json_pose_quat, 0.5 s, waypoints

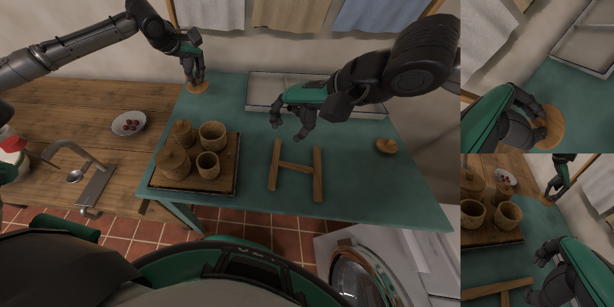R 391 -40 142, 1 0 -100, 61 79 0, 42, tips 15 18 124, 24 75 126, 7 76 125, -10 40 66, -22 39 60. L 569 258 116, 1 1 -100, -98 19 0, 10, tips 14 -32 125, 23 -57 126, 6 -56 125, -10 -43 56, -22 -42 51. Base. Head 14 52. Camera 110 19 433, 53 15 -83, 25 -97 -2
{"right": {"position": [0.391, -0.040, 0.142], "rotation": [0.003, 0.322, 0.947, -0.001], "gripper": 0.042, "thumb": [0.015, 0.018, 0.124], "index": [0.024, 0.075, 0.126], "middle": [0.007, 0.076, 0.125], "ring": [-0.010, 0.040, 0.066], "little": [-0.022, 0.039, 0.060]}, "left": {"position": [0.569, 0.258, 0.116], "rotation": [0.007, -0.635, 0.773, 0.003], "gripper": 0.010, "thumb": [0.014, -0.032, 0.125], "index": [0.023, -0.057, 0.126], "middle": [0.006, -0.056, 0.125], "ring": [-0.010, -0.043, 0.056], "little": [-0.022, -0.042, 0.051]}, "base": [0.000, 0.000, 0.000], "head": [0.250, 0.900]}

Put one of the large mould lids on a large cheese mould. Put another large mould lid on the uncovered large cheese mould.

{"right": {"position": [0.461, -0.219, 0.122], "rotation": [0.002, 0.421, 0.907, -0.005], "little": [-0.021, 0.039, 0.059]}, "left": {"position": [0.479, 0.201, 0.140], "rotation": [0.002, -0.527, 0.850, 0.004], "gripper": 0.000, "thumb": [0.016, -0.045, 0.121], "index": [0.022, -0.048, 0.123], "middle": [0.006, -0.052, 0.124], "ring": [-0.010, -0.043, 0.055], "little": [-0.021, -0.042, 0.051]}, "head": [0.249, 0.900]}
